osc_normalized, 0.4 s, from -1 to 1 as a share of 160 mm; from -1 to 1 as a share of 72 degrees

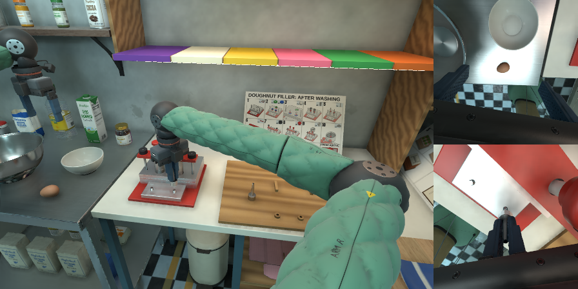R 723 36 97, 0 0 -100, 91 -42 0, 9. L 674 458 270, 0 0 -100, 0 -100 0, 110. Base. Camera 202 -290 551, 83 28 -49, 32 -95 1

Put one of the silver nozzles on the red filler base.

[0.006, 0.001, -0.085, 0.000, 0.000, 0.000, 1.00, 0.000, 0.000, 0.000, 0.000, 0.000, 0.000, -1.00, 0.000, 0.000, 0.000]
